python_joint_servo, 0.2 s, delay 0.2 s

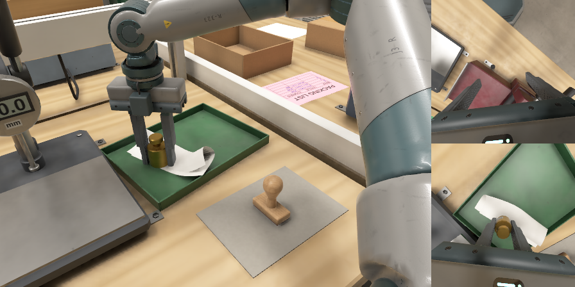R joints 3 116 -10 105 -66 78 98, 428 -610 18, 0 0 -100, -100 -1 0, 41. L joints 124 -19 -119 15 136 -111 34, 678 -80 245, 0 0 -100, 0 100 0, 128. Torso joints 519. Camera 213 -121 409, 16 -81 -57, -98 -17 -3
right.servo_j([0.055, 2.029, -0.181, 1.824, -1.155, 1.355, 1.712])
right.gripper.move(0.041)
left.servo_j([2.159, -0.324, -2.070, 0.258, 2.375, -1.946, 0.595])
left.gripper.move(0.128)
torso.move(0.519)

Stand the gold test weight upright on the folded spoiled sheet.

right.servo_j([0.061, 2.038, -0.174, 1.816, -1.143, 1.369, 1.705])
right.gripper.move(0.031)
left.servo_j([2.162, -0.319, -2.069, 0.271, 2.376, -1.941, 0.600])
